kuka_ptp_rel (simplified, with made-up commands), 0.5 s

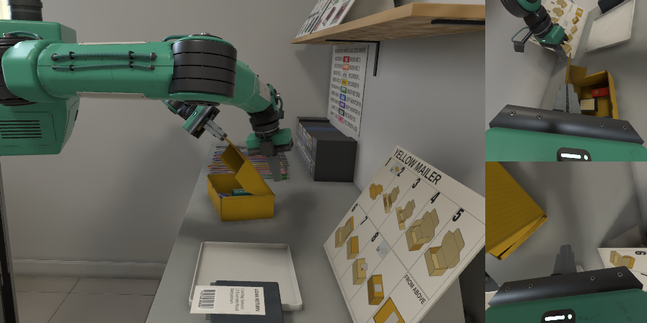R joints 94 39 -104 99 77 -69 6, 653 -175 149, 28 3 -96, 82 -53 22, 0. L joints 78 48 -95 125 29 -27 -7, 545 17 223, 49 -77 -40, -62 2 -79, 2. Torso joints 651. Base. Camera 278 -1143 457, 27 93 -25, 96 -27 3

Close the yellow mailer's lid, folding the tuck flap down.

R: PTP_REL {A1 -6.67, A2 -21.21, A3 2.28, A4 -30.95, A5 13.75, A6 -6.59, A7 -36.02}
L: PTP_REL {A1 -29.55, A2 -1.31, A3 17.69, A4 -0.82, A5 -45.23, A6 3.77, A7 -1.29}
L: GRIP(0.1)
